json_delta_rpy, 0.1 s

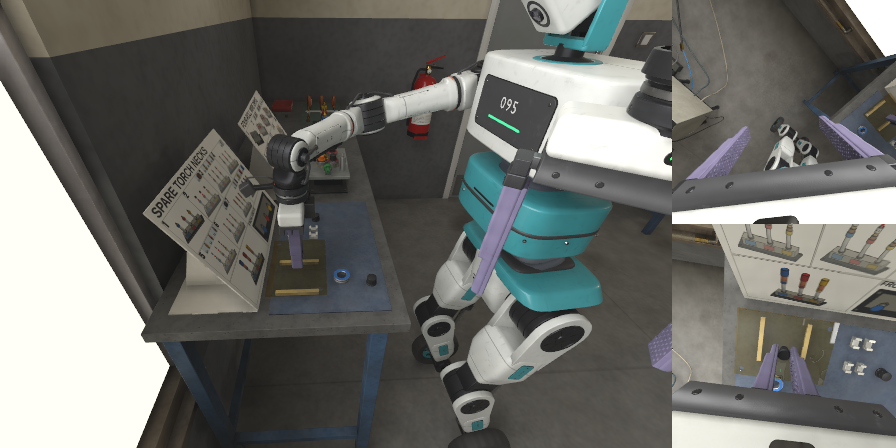R 551 -5 63, 0 0 -100, -7 -100 0, 21. L 307 378 323, 0 0 -100, 76 -65 0, 128. Base. Camera 532 523 542, -11 -80 -59, -99 13 1

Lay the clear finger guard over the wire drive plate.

{"right": {"position": {"x": -2.0, "y": -1.1, "z": 14.0}, "grip": 0.00}}
